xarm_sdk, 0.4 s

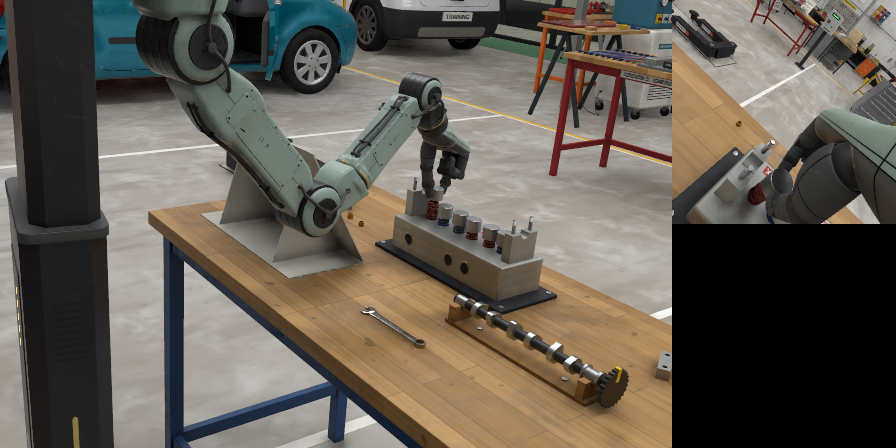R 711 235 1017, -1 0 -100, 94 35 -1, 14, tips 20 33 148, 21 79 150, 8 54 76, -13 52 68. Base. Camera -233 -1195 1549, 41 84 -35, 91 -42 7
arm.set_servo_cartesian([710.7, 235.1, 1017.2, -179.7, -0.1, 110.5])
arm.set_gripper_position(104)
arm.move_thumb(19.8, 33.5, 148.3)
arm.move_index(21.2, 79.0, 149.8)
arm.move_middle(8.3, 54.4, 76.0)
arm.move_ring(-13.3, 51.5, 67.8)
base.move(0.0, 0.0, 0.0)

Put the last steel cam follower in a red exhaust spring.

arm.set_servo_cartesian([710.0, 236.3, 1015.6, -179.8, -0.1, 110.5])
arm.set_gripper_position(0)
arm.move_thumb(22.7, 51.5, 143.3)
arm.move_index(23.6, 61.0, 144.6)
arm.move_middle(8.3, 53.6, 76.5)
arm.move_ring(-13.3, 51.5, 67.0)
base.move(0.1, 0.0, 0.0)
